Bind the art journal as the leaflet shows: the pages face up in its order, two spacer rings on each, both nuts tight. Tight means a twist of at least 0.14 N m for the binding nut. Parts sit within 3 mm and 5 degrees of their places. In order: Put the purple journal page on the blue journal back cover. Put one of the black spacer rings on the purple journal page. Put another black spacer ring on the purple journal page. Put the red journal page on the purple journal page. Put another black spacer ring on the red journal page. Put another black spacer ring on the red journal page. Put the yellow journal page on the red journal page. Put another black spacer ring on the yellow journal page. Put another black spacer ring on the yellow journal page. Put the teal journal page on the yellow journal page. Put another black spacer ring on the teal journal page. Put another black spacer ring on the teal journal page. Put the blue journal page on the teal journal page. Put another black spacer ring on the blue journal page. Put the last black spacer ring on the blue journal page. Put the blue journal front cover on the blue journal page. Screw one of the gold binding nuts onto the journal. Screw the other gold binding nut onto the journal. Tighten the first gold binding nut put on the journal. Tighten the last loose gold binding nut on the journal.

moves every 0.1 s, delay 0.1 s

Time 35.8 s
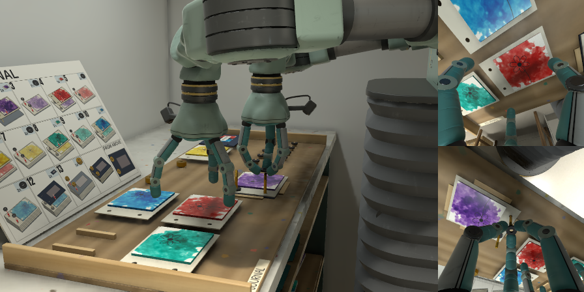C514 R521566474500600500468500405015t500486646i513507646m486508646e543513540 L489566443499600498532502595131t500573647i564464647m437463647e507497376

hold
Ri494498497
hold
R502499502
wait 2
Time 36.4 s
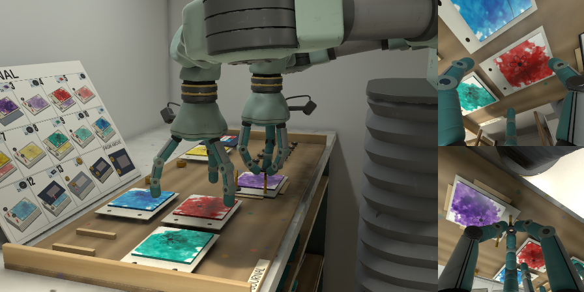C514 R521566474500600500468500405014t500485646i513507646m486508646e543513540 L489566443499600498532502595131t500573647i564464647m437463647e507497376

hold
R502500501
R503502501
R503503501
R502502501
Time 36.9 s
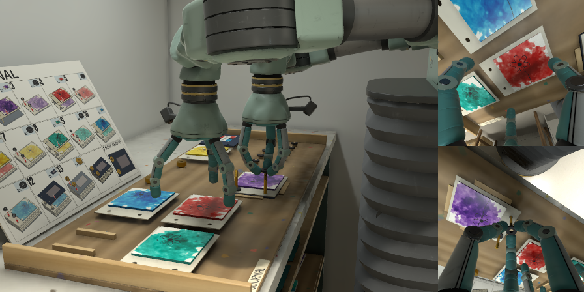C514 R521567474500600500468500405014t500485646i513507646m486508646e543513540 L489566443499600499532502595131t500573647i564464647m437463647e507497376

R501501501
R502500500
R502500501
R502500501
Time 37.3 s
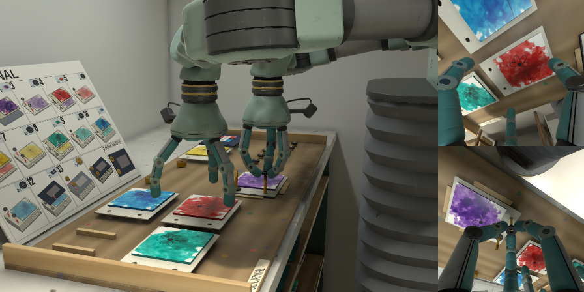C514 R521567474500600500468500405014t500485646i513507646m486508646e544514540 L489566443499600498532502595131t500573647i564464647m437463647e507497376

Ri494499497m506497497
R501500501
hold
hold
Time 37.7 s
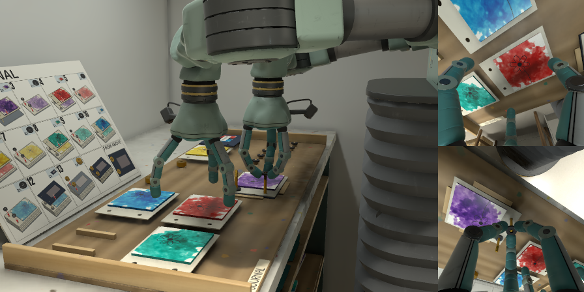C514 R521568474500600500468500405014t500486646i513508646m486508646e544514540 L489566443499600498532502595131t500573647i564464647m437463647e507497376

R502499500
Rm507498497
hold
R501499500i493498497
